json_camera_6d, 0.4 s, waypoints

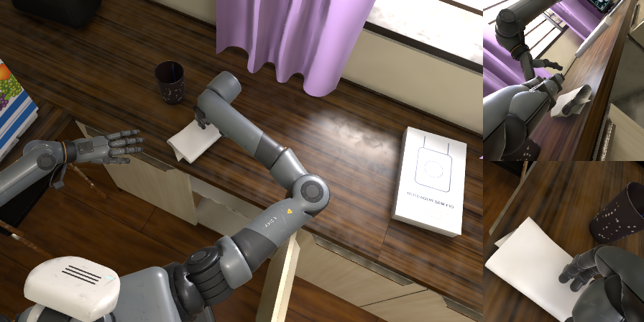R -86 -102 1191, 23 62 75, -71 -42 57, 73, tips 17 2 123, 28 91 125, 6 91 125, -17 92 121. L -381 -16 1168, 32 11 94, -90 33 28, 28, tips 58 -103 74, 33 -142 96, 6 -153 101, -22 -144 97. Camera 1883, 5 -43 -90
{"right": {"position": [-0.086, -0.102, 1.191], "rotation": [-0.667, 0.661, -0.345, -0.709, -0.418, 0.568], "gripper": 0.073, "thumb": [0.017, 0.002, 0.123], "index": [0.028, 0.091, 0.125], "middle": [0.006, 0.091, 0.125], "ring": [-0.017, 0.092, 0.121]}, "left": {"position": [-0.381, -0.016, 1.168], "rotation": [0.280, 0.938, -0.202, -0.903, 0.329, 0.275], "gripper": 0.028, "thumb": [0.058, -0.103, 0.074], "index": [0.033, -0.142, 0.096], "middle": [0.006, -0.153, 0.101], "ring": [-0.022, -0.144, 0.097]}}

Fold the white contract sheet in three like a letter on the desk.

{"right": {"position": [-0.156, -0.076, 1.182], "rotation": [-0.655, 0.669, -0.351, -0.754, -0.543, 0.370], "gripper": 0.073, "thumb": [0.017, 0.002, 0.123], "index": [0.028, 0.091, 0.125], "middle": [0.006, 0.091, 0.125], "ring": [-0.017, 0.092, 0.121]}, "left": {"position": [-0.381, -0.016, 1.168], "rotation": [0.281, 0.938, -0.202, -0.903, 0.329, 0.275], "gripper": 0.028, "thumb": [0.058, -0.103, 0.073], "index": [0.033, -0.142, 0.096], "middle": [0.006, -0.153, 0.102], "ring": [-0.022, -0.144, 0.097]}}
